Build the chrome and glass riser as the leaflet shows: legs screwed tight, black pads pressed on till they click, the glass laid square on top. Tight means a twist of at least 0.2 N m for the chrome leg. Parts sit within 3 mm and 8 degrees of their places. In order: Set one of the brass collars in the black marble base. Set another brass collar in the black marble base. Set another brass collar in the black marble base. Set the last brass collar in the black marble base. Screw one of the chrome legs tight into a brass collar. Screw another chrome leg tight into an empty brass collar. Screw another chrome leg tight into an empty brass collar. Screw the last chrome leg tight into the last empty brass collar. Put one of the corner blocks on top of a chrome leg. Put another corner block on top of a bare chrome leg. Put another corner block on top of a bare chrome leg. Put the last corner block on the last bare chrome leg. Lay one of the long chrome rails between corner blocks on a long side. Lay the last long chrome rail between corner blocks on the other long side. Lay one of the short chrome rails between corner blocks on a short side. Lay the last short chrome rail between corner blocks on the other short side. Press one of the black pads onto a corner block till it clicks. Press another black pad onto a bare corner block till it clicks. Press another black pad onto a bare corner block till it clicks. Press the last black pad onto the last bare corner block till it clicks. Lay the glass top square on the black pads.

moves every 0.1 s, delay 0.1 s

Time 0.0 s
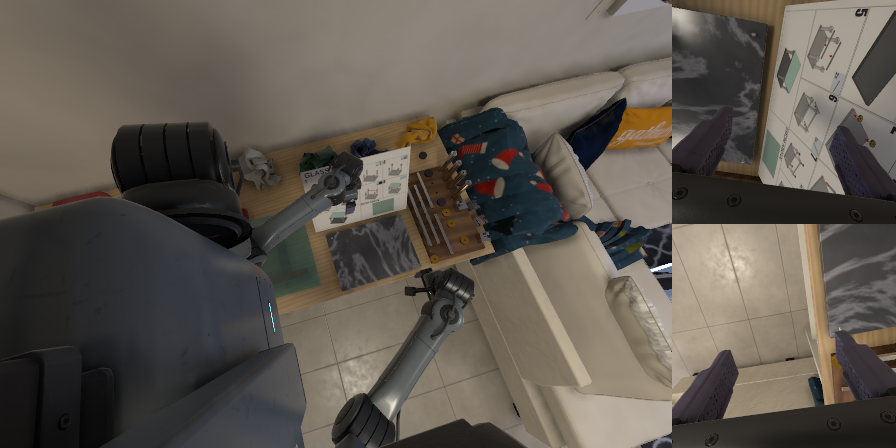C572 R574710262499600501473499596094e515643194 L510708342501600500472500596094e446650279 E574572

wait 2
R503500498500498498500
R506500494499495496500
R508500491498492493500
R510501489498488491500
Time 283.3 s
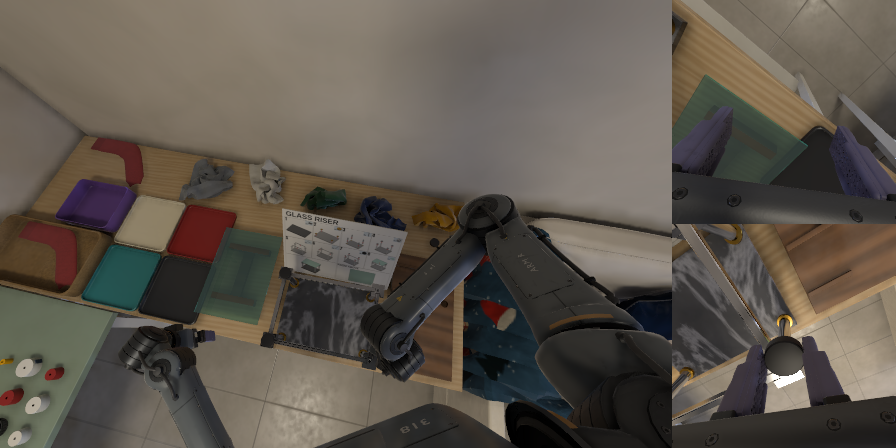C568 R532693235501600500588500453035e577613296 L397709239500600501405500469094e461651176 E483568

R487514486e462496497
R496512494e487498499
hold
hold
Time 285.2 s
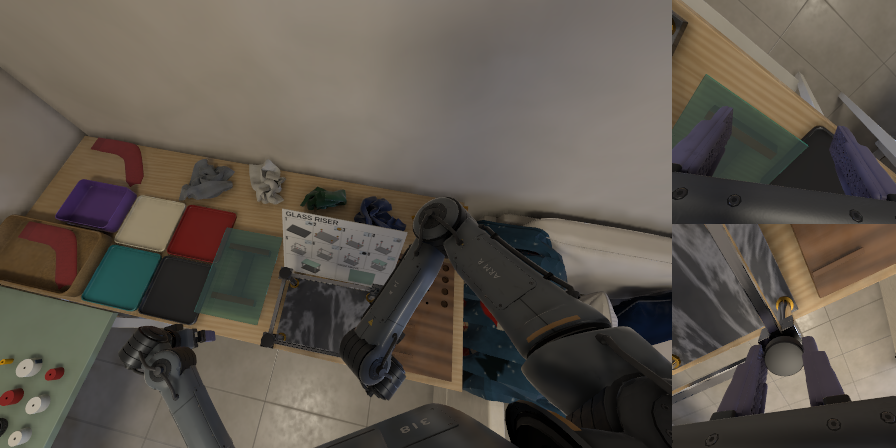C568 R527700228501600500589499455035e555614294 L397709239500600501405500469094e461651176 E483568

hold
hold
R499502500
R499504500
R499505500
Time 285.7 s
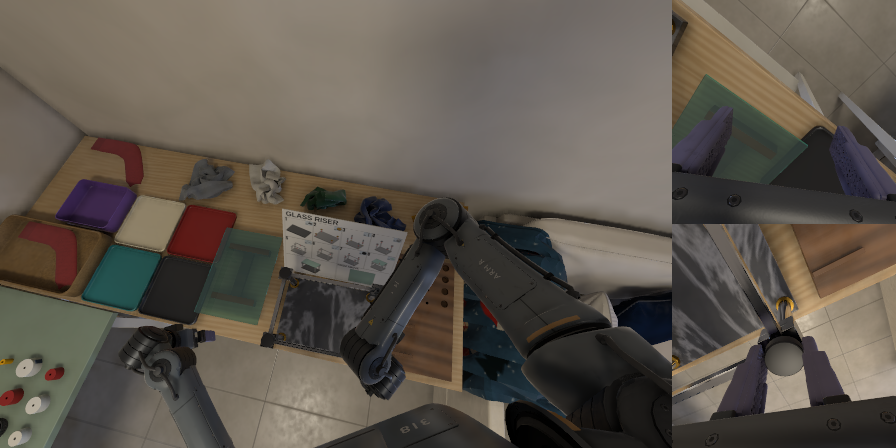C568 R526701228501600500589499455035e555614294 L397709239500600501405500469094e461651176 E483568

R499504500500500500516
R499504499
hold
hold
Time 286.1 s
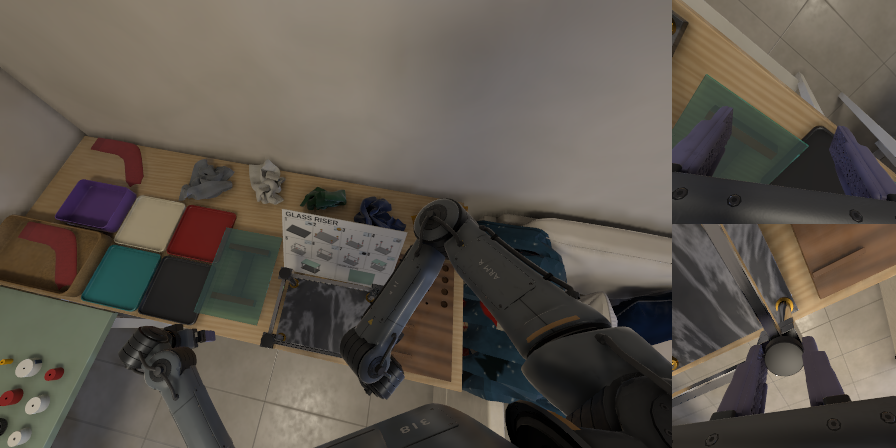C568 R526702228502600500589499455041e556614294 L397709239500600501405500469094e461651176 E483568

R500500500
hold
hold
R502489502
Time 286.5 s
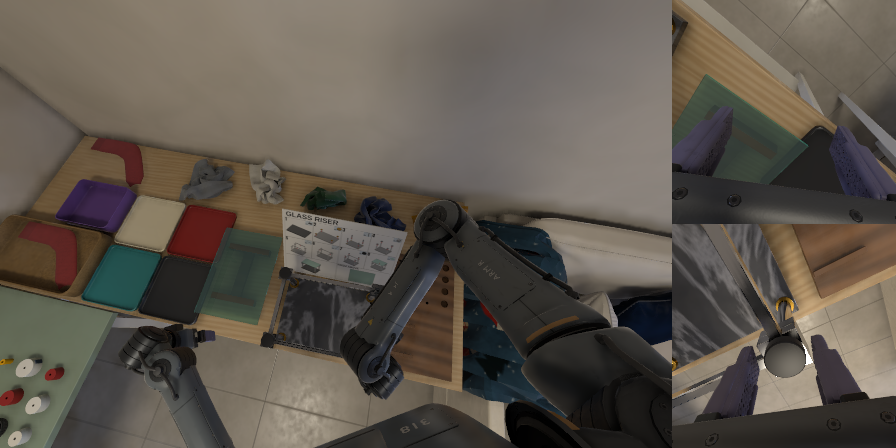C568 R526703228502600500589499455051e556615293 L397709239500600501405500469094e461651176 E483568

R506479508500500500505
R516482524
R528492539
R536502548e575468517
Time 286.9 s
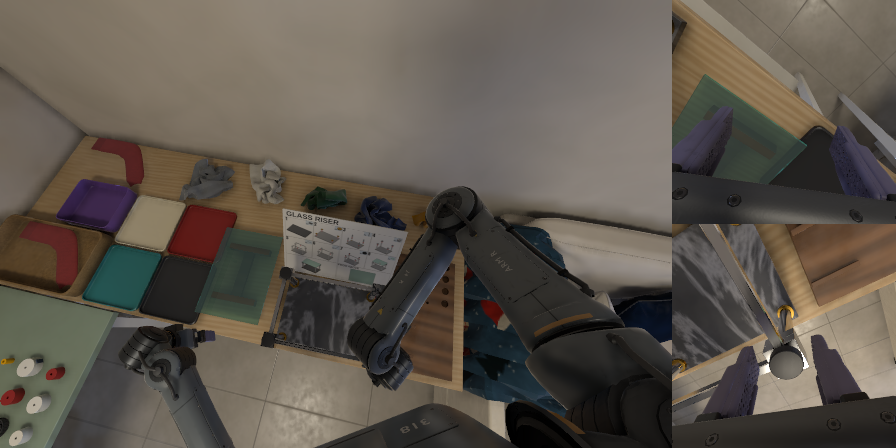C568 R533696237502600500589499455054e568606300 L397709239500600501405500469094e461651177 E483568

R537509551e580466508
R535511550e584474493
R534510548e584486477
R536510549e577489469
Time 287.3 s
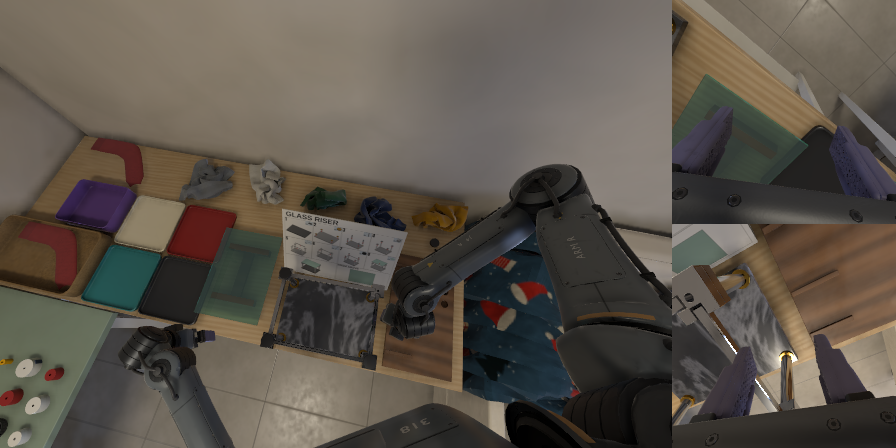C568 R549700259502600500589499455056e603595297 L397709239500600501405500469094e461651176 E483568

R539510550e559485471
R539509551
R539509549
R540512548
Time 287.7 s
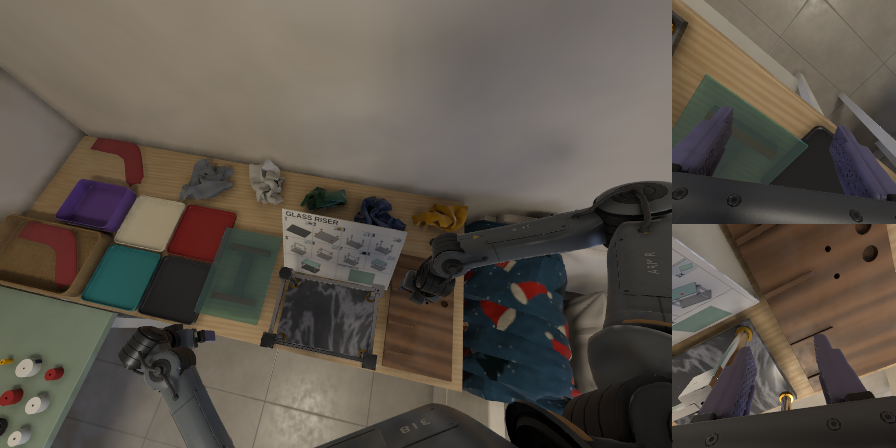C568 R563704279502600500589499455056e621590289 L397709239500600501405500469094e461651176 E483568

R541516547
R539519547
R537522547e499500501
R536526547e491504507
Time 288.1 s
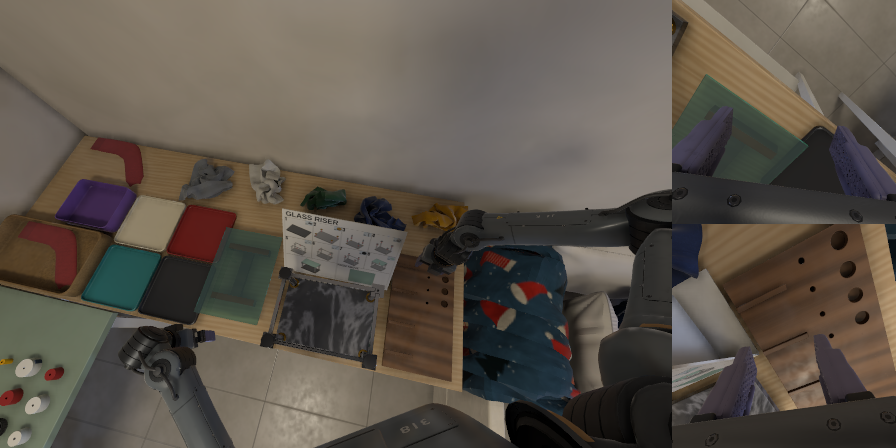C568 R581711299502600500589499455056e628586284 L397709239500600501405500469094e461651176 E483568

R534529547
R532531544
R531532541
R531533539501500500500
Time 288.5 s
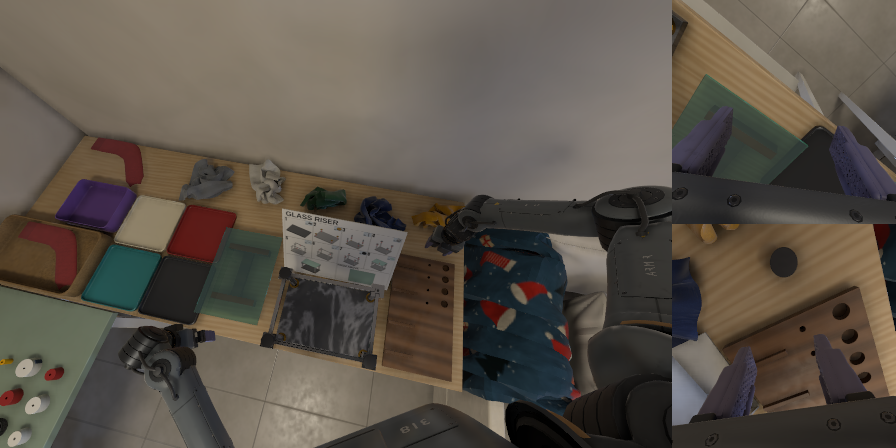C568 R596725319501600500590499455056e622591288 L397709239500600501405500469094e461651176 E483568

R528533536
R518530523
R506524510
R502514502
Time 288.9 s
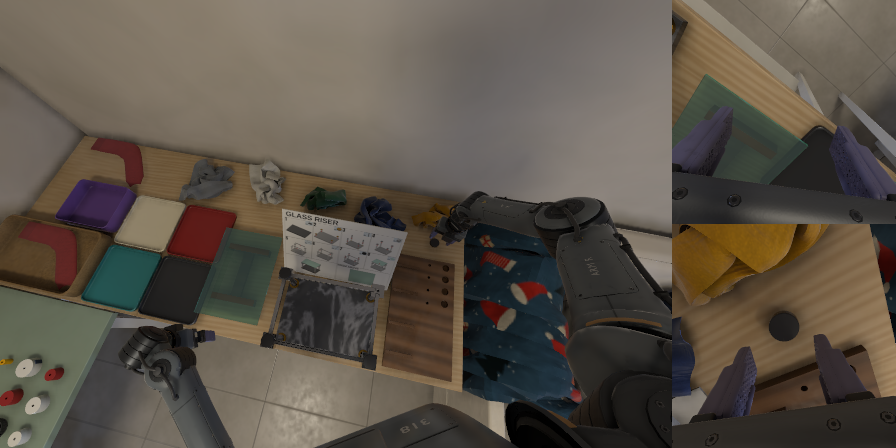C568 R606739332501600500590499456056e606608290 L397709239500600501405500469094e461651176 E483568

hold
hold
hold
R500500500500492500500
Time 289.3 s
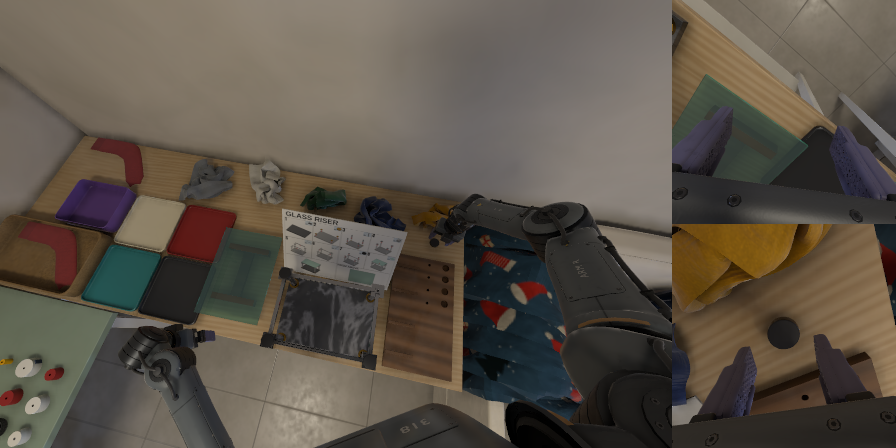C568 R606740332501600501590499456056e606609289 L397709239500600501405500469094e461651176 E483568

R500500500500483500500
R500499500500475500500
R500499500500469500500e501499500
R500499501500466500500
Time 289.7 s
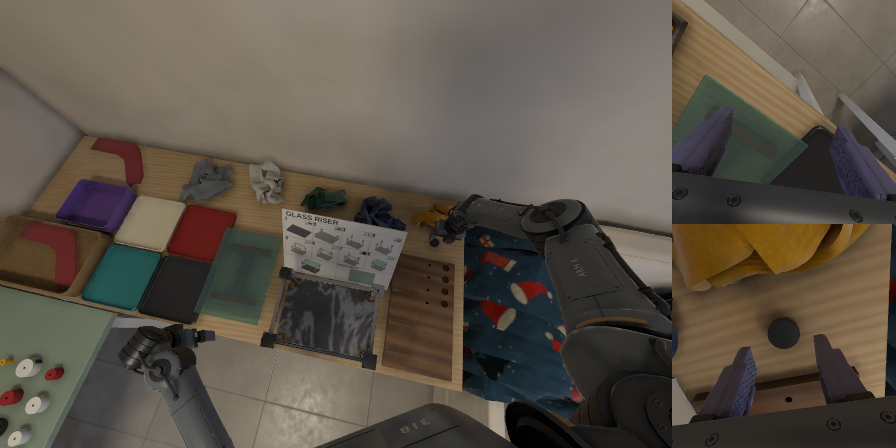C568 R606740332501600501599499484056e605608290 L397709239500600501405500469094e461651176 E483568

R501499500500468500500e501500499
R499499501500474500500
R501500500500481500500e501501499
R500500501500490500500
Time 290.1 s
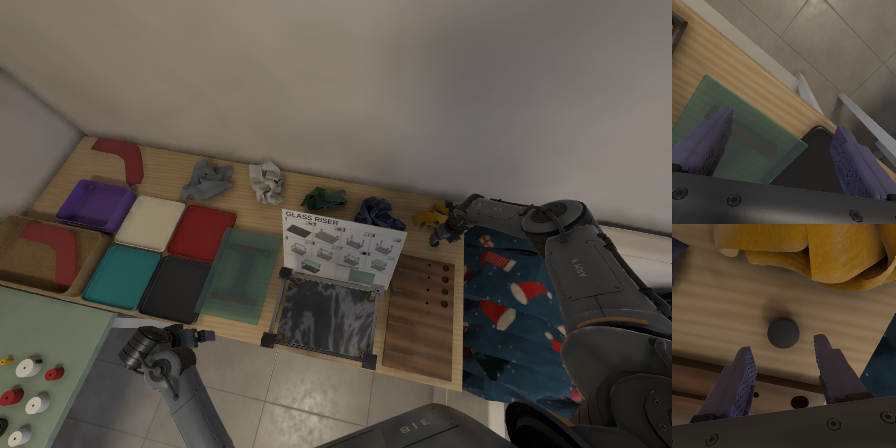C568 R606740332501600501596499527056e605608290 L397709239500600501405500469094e461651177 E483568

hold
hold
hold
R499500500500492500500
R499500500500483500500e501501499
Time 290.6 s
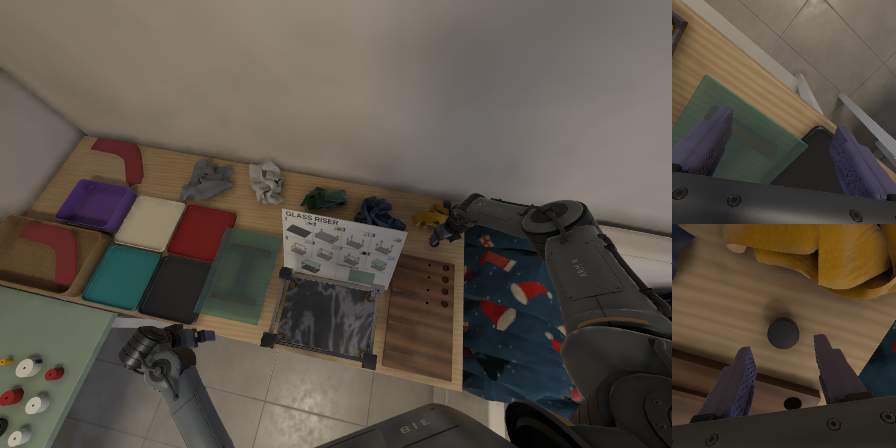C568 R606740333501600501594499534056e605608290 L397709239500600501405500469094e461651176 E483568

R499500500500475500500
R501500499500470500500e501499500
R500500500500467500500e501500499
R501500500500468500500
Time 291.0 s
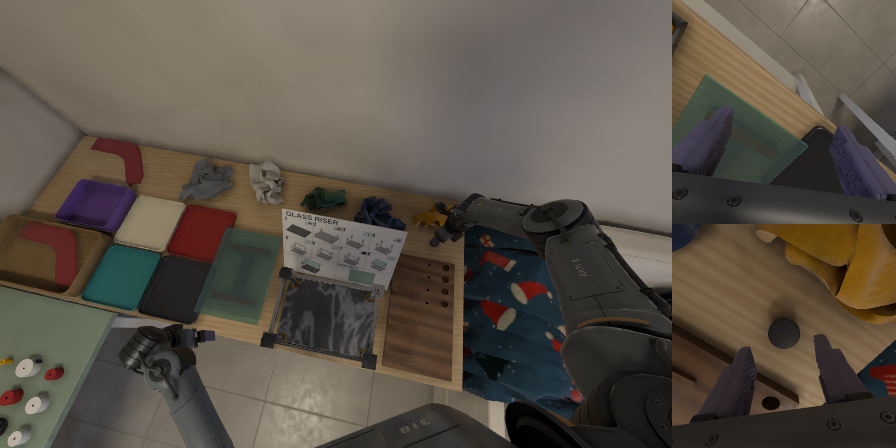C568 R606740333500600501578499563056e605608290 L397709239500600501405500469094e461651176 E483568

R500500499500474500500e500500499
R500500500500481500500
R501501499500490500500
hold
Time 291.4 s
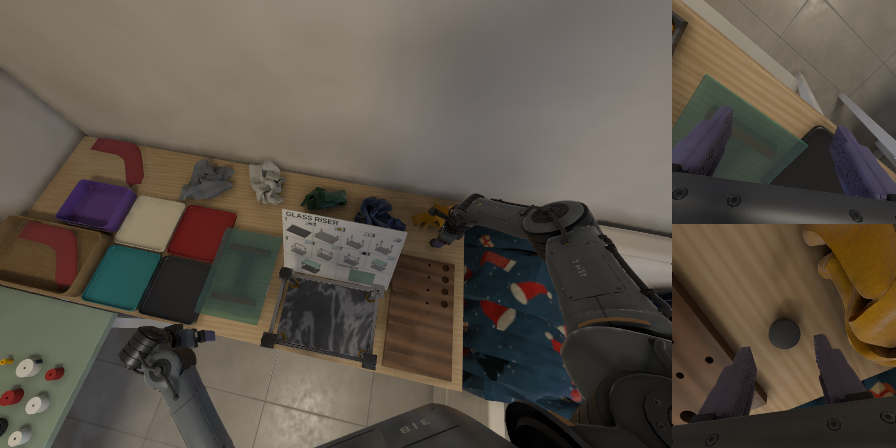C568 R606740332500600501547499588056e605608290 L397709239500600501405500469094e461651176 E483568

hold
hold
hold
R500500500500492500500
R500500501500483500500e501501499
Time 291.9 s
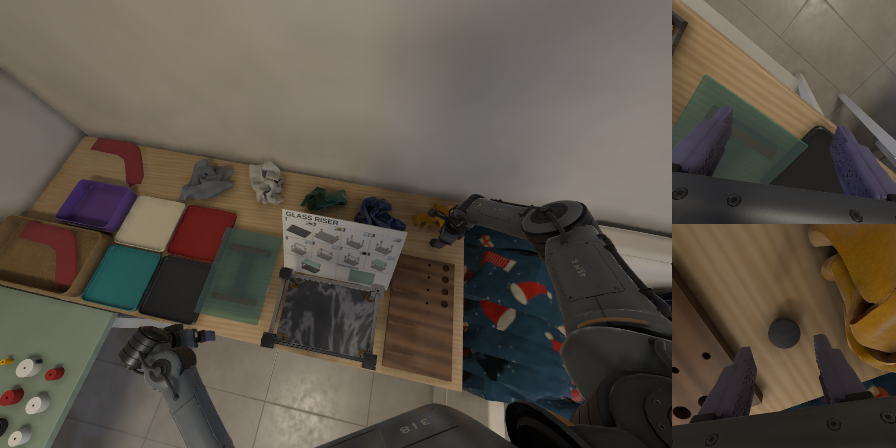C568 R606740332500600502545499590056e605608290 L397709239500600501405500469094e461651177 E483568

R500500500500475500500
R501500499500469500500e501499500
R500500501500466500500
R500500500500468499500
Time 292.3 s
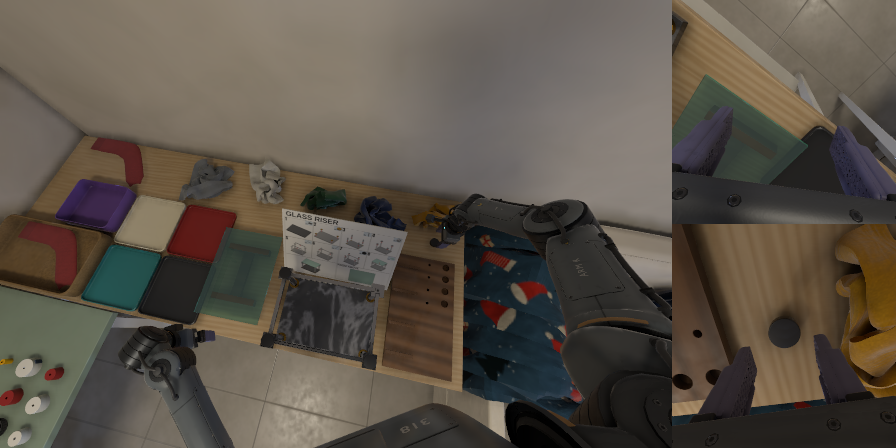C568 R606740333499600501504499600056e605608290 L397709239500600501405500469094e461651176 E483568

R499500500500474500500
R500500500500482500500
R501500500500491500500
R500500500500497500500
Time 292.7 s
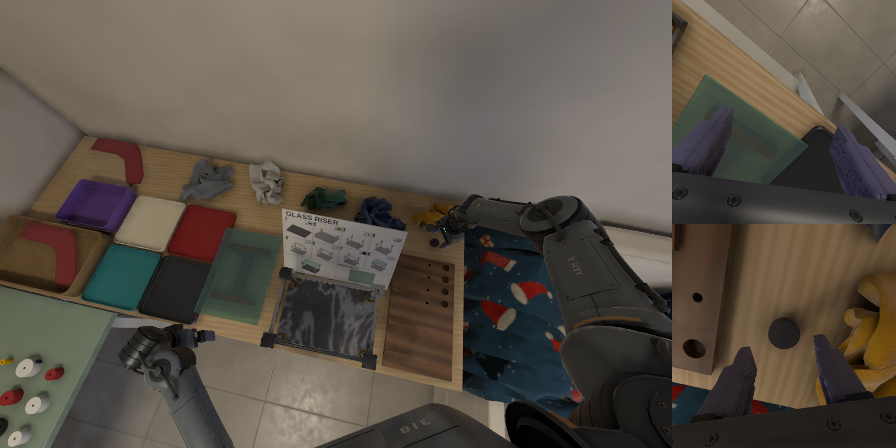C568 R606740333499600501469499595056e604607292 L397709239500600501405500469094e461651176 E483568

hold
hold
R499503500500494500500
R499507500500487500500
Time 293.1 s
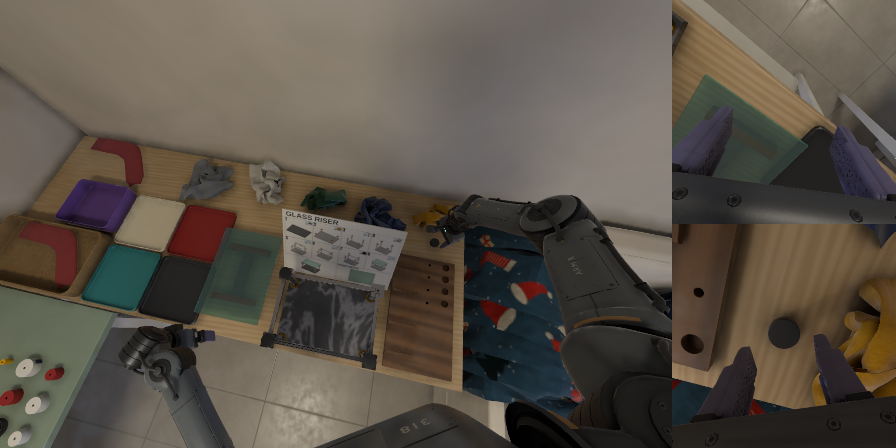C568 R606740333499600501468499595056e604607292 L397709239500600501405500469094e461651176 E483568

R499509500500484500500
R500511500500484500500
R500516500500489500500
R500520499
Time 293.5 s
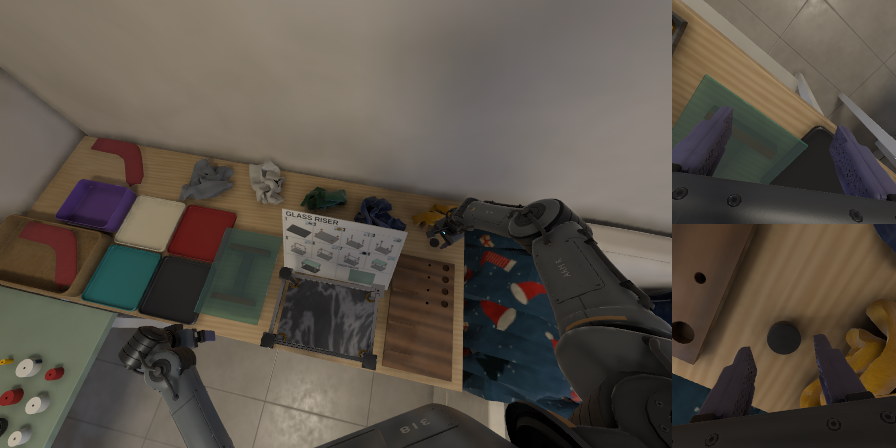C568 R606743333499600501448499585056e600611291 L397709239500600501405500469094e461651176 E483568

R498519499500499500500
R499515500
R500509501
hold
